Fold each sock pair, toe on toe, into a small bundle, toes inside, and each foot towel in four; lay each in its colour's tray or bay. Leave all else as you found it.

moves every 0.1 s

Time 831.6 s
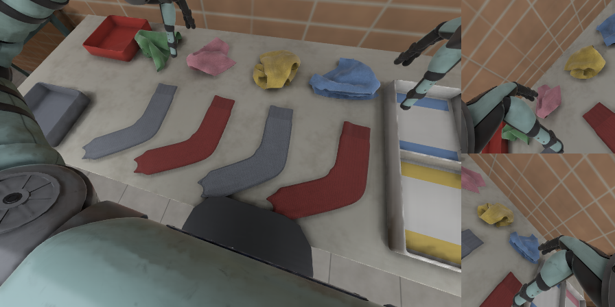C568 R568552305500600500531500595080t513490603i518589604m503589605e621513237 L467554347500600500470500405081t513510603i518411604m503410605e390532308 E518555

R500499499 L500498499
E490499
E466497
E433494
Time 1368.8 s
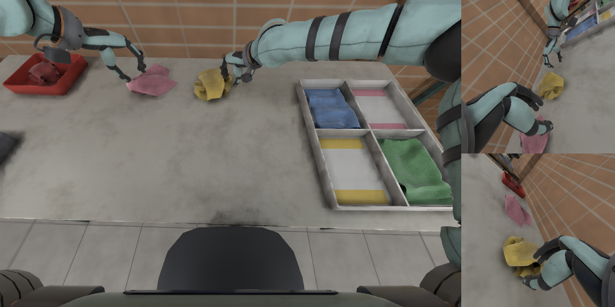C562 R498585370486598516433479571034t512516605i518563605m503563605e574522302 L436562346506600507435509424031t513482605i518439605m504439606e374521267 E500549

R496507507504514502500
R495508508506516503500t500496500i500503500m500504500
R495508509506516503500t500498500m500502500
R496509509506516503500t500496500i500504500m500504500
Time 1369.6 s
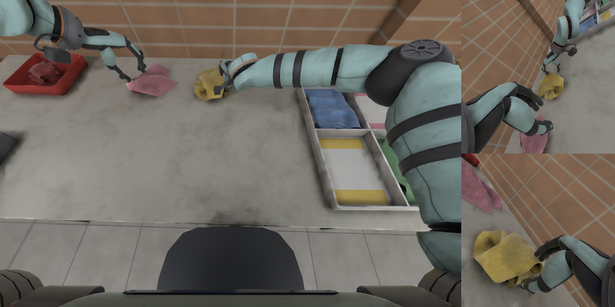C562 R494593380490593535472464589047t513510605i518569605m503569606e565536306 L436562346506600506435509424031t513482605i518439605m504439606e374521267 E500549

R495511509506515503500t500497500
R497510506504510501500
R499509503
R500508501e493506499
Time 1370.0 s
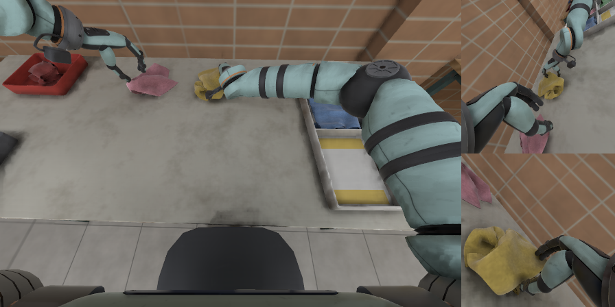C563 R492598383494591542486458590052t513507605i518572605m503572606e559543306 L436562346506600506435509424031t513482605i518439605m504439606e374521267 E500549

R501507500e495504499
hold
hold
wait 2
R501499499
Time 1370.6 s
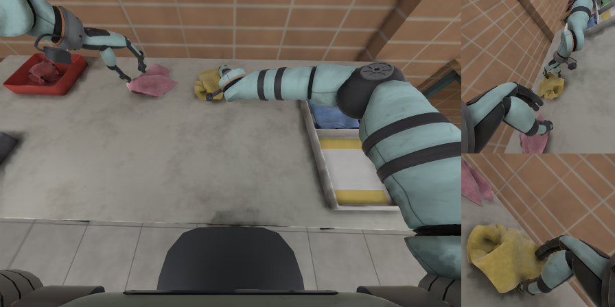C562 R492600384494591542486458589052t513507605i518572605m503572606e558544306 L436562346506600506435509424031t513482605i518439605m504439606e374521267 E500549

hold
hold
hold
R503498500500507501500t500498500i500502500m500502500
R505498501500515501500t500497500i500503500m500503500
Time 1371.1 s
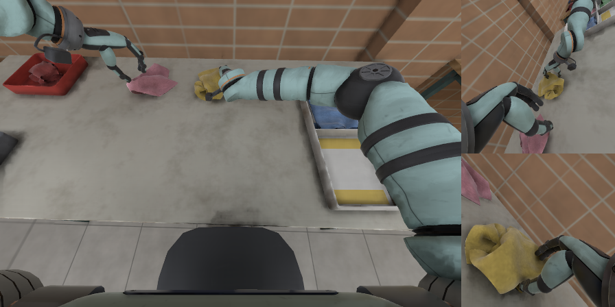C562 R493600384495591542490458590053t513507605i518572605m503572606e557545306 L436562346506600506435509424031t513482605i518439605m504439606e374521267 E500549

R505499501500518500500t500497500
R505499500500519499500t500497500i500502500m500503500
R505498501500519500500t500497500i500502500
R505498501501517500500
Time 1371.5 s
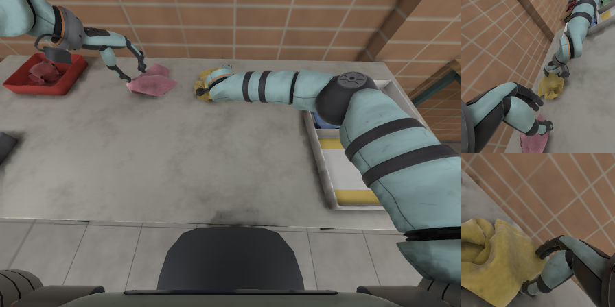C562 R495601385506591541512458590058t513504605i518575605m503575606e549548305 L436562346506600506435509424031t513482605i518439605m504439606e374521267 E500549

R504500499501510500500e483503498
R502501498
R501501498
R501503498
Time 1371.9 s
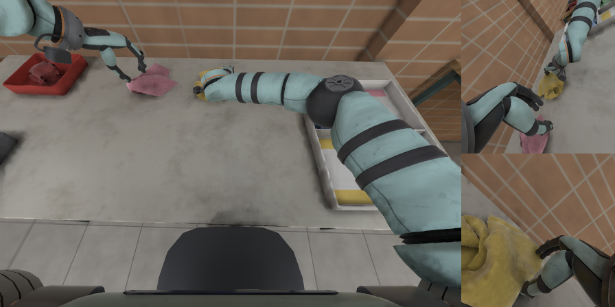C562 R496601385511591541523458588061t513502605i518576605m503576606e545549305 L436562346506600506435509424031t513482605i518439605m504439606e374521267 E500549

R501503499
R500502499
R500503499
hold
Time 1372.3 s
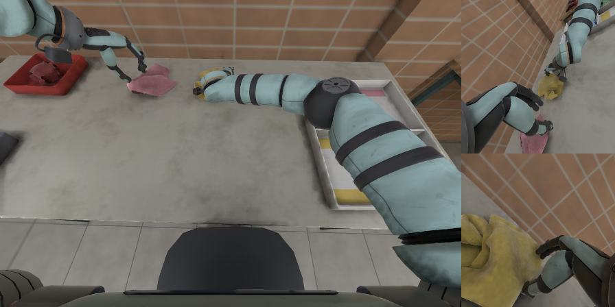C562 R496602385511591541523458588060t512503605i518576605m503576606e545550305 L436562346506600507435509424031t513482605i518439605m504439606e375522268 E500549

hold
R505502499
R508502498500499500500t502498500
R509502497500497499500t500497500
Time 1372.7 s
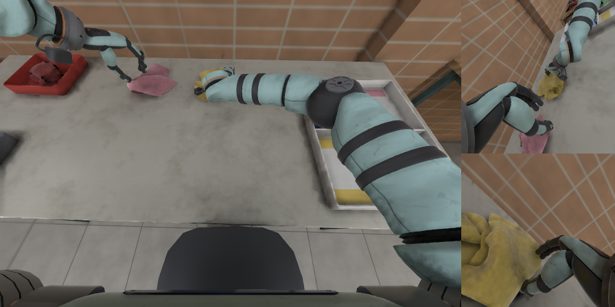C562 R497602385510591540523458588059t516504605i518576605m503576606e547550306 L436562346506600506435509424031t513482605i518439605m504439606e375522268 E500549

R510502497501497499500t497497499
R510501497501498500500t496496499
R510501497501498500500t494495499
R510501496500497499500t494495499
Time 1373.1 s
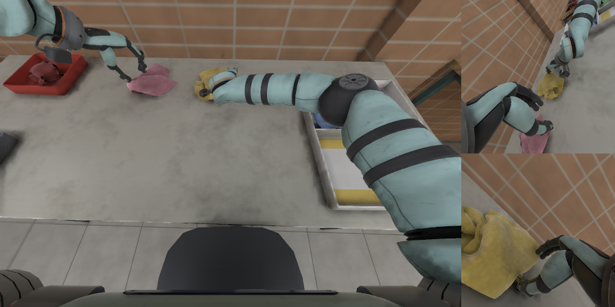C562 R500602384509591541520458589059t516504604i518576605m503576606e552549306 L436562346506600506435509424031t513482605i518439605m504439606e375521268 E500549

R510501496500497499500t494495499
R510501496500498500500t495494499
R510502495500498500500
R511501496500497500500t496495500
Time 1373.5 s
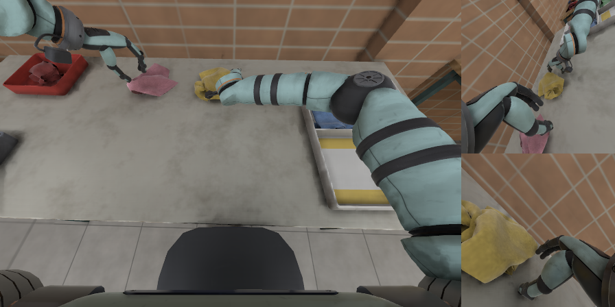C562 R503602383508591541517458589060t513503604i518576605m503576606e558548306 L436562346506600507435509424031t513482605i518439605m504439606e375521268 E500549

R510501496
hold
R503502499501499499500
Rt497495499
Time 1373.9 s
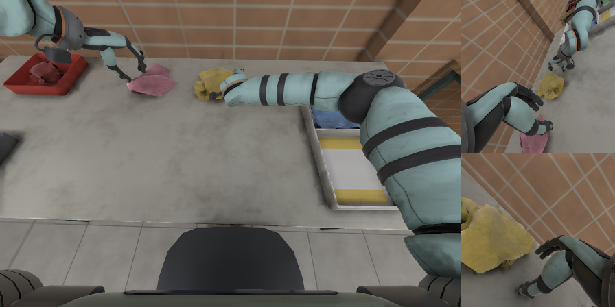C562 R506602382507591541515458590061t512502605i518576605m503576606e561547306 L436562346506600507435509424031t513482605i518439605m504439606e374522268 E500549

R503502499
hold
R502501499500499500500t498500500i500498500m500497500
R497496496499497500500t500503500m500499500
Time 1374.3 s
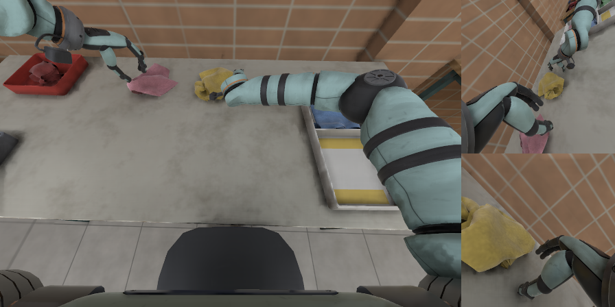C562 R506602381506591541514458590061t513502604i518576605m503576606e561547306 L436562346506600507435509424031t513482605i518439605m504439606e375522268 E500549

R492490492498495500500t500510500i499494500m500497499e499490501
R489485490497494500500t502519499i499489500m500494499
R489483489496494500500t501519498i499488499m500493499
R490483490496494500500t500499500i500499500m500496501
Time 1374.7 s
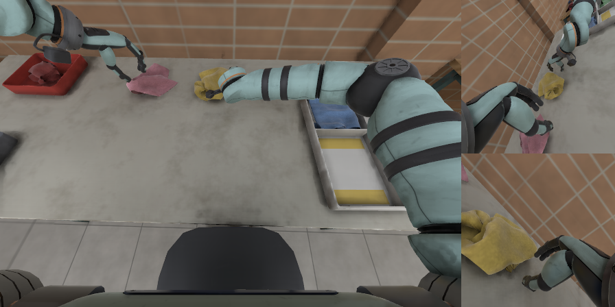C562 R501597378503593537506463593037t513518604i517565605m503570605e562542306 L436562346506600507435509424031t513482605i518439605m504439606e374521267 E500549

R490485492497494500500t499494501i501501500m500497501
R486491494497495501500
R481496495498497501500t500498500i500499500m500498500
R478498496499497500500
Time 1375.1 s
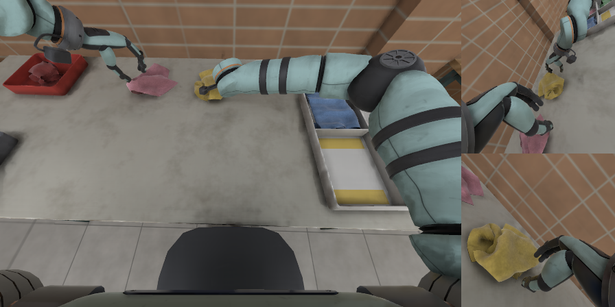C562 R494594375500594533500467594041t513512605i518566605m503567606e559540306 L436562346506600506435509424031t513482605i518439605m504439606e374521267 E500549

R477499495499497500500
R477500494499497500500t500505500i500497500m500498500e479501500
R478500495499497500500t500502500i500498500
R478499495499497500500t500504500i500497500
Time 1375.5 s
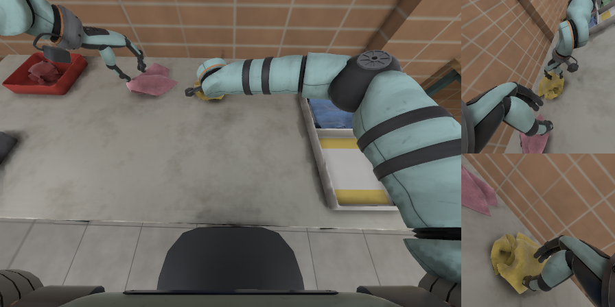C563 R483594374499595532495468595037t513515604i518564605m503565605e551540306 L436561346506600506435509424031t513482605i518439605m504439606e374521267 E500549

R479498495t500499500i501500500
R487503496500499501500t500499500i500501500
R496508499i500501500
R501509501
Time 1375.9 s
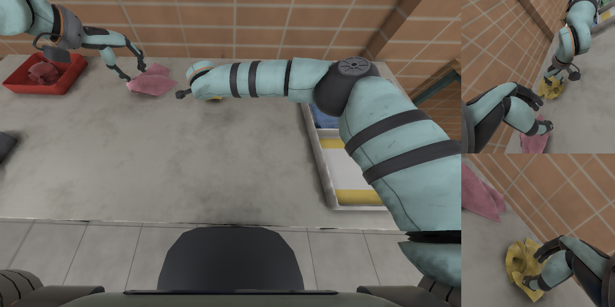C563 R477596373498595531494469595037t513515604i518564605m503565605e546542306 L436561346506600507435509424031t513482605i518439605m504439606e375521267 E500549

R501510500
R500510500
R500509500
R500508500
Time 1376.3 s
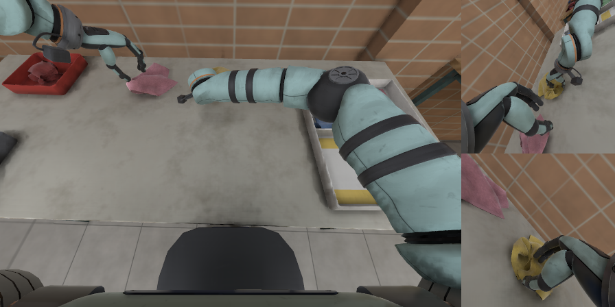C563 R477601373498595531494469595037t513515604i518564605m503565605e544546305 L436561346506600507435509424031t513482605i518439605m504439606e374521267 E500549

R501507500
R501504499
hold
hold
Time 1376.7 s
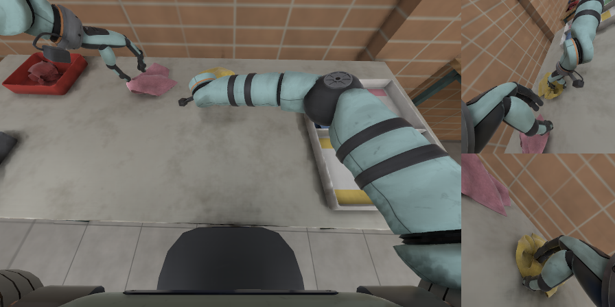C563 R477604374498595531494469595037t513515604i518564605m503565605e544547305 L436561346506600506435509424031t513482605i518439605m504439606e374521267 E500549

hold
hold
R501500499t500501500i500499500m500499500
R501501500t500503500i500497500m500497500
R501501500t500507499i500496499m500497499
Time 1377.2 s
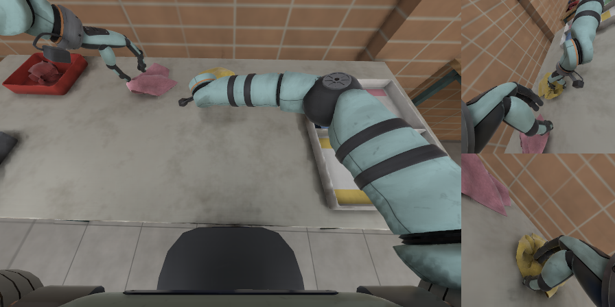C562 R476604374498595531494469595034t513516604i518562605m503563605e543548305 L436561346506600507435509424031t513482605i518439605m504439606e374521267 E500549

R502501500499500500500t501514498i500491499m500495499
R502500501t502519495i500488497m500493498
R501499501t501516496i500489498
R500499499499500500500t501512497i500492498m500494499
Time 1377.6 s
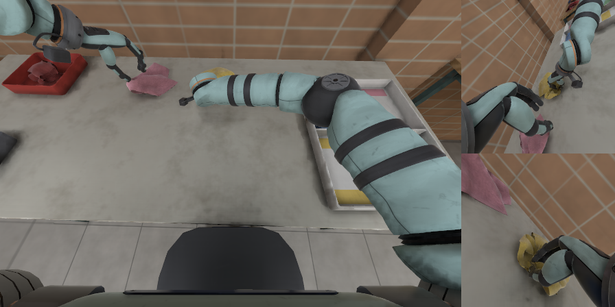C563 R477605374498595530494470595009t514533601i518551603m503557604e543548305 L436562346506600506435509424031t513482605i518439605m504439606e374521267 E500549

R501499499i500495499m500495500
R501498500i499496499m500495500
R501499500499500500500t500504499i499495499m500495500
Ri500495499
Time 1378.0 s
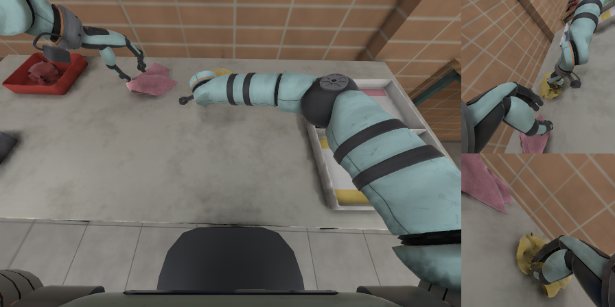C563 R477605375498596528494472596002t513536601i517549603m503552604e542548305 L436561346506600507435509424031t513482605i518439605m504439606e374521267 E500549

R501499499t501505499i500494499m501496499
R501499499499500500500t501507498i500493498m501496499
R501498498498500500500t501508498i499492498m500495499e496497499
R501498498497500500500t501509496m500495498
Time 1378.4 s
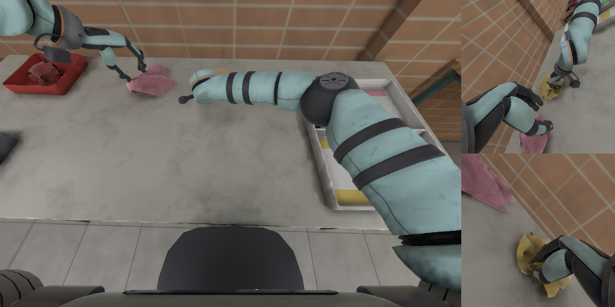C563 R477605375498596526494473596002t513536602i517549604m504551605e542547305 L436562346506600506435509424031t513482605i518439605m504439606e374521267 E500549

R501499498497500499500t501510496i500491497m500494498
Ri500491497
R501499498498500500500
R502498498497500500500t501511496m500494498
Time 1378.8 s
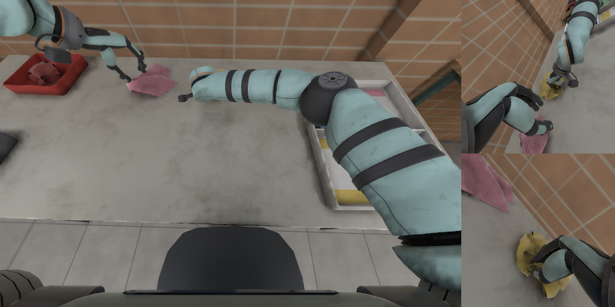C562 R476605375499597522493478597001t513535602i518548604m503551605e541547305 L436562346506600506435509424031t513482605i518439605m504439606e375521267 E500549

Ri499490497
R502499498499500500500
R502498498t501512495i500490496m501493498
R501493497i500490496
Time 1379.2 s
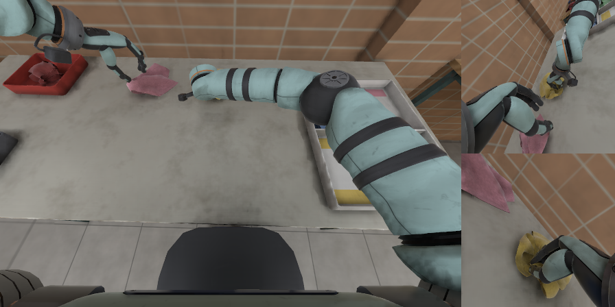C562 R477605374499598521493479598001t513535602i517547605m503550605e542546305 L436562346506600507435509424031t513482605i518439605m504439606e375521267 E500549

R501487495
R501483495t501513495i499490496m500493497
R501483495
R502483495
